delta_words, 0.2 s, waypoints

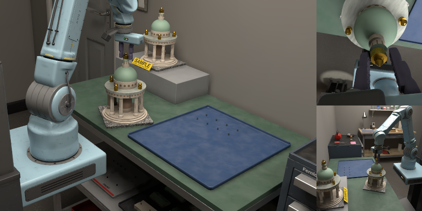R -113 467 1477, -1 100 -1, 91 0 -42, 29. Camera 729, 2 42 91, 100 -5 0

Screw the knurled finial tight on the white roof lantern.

R left 1 near 6 ccw 26
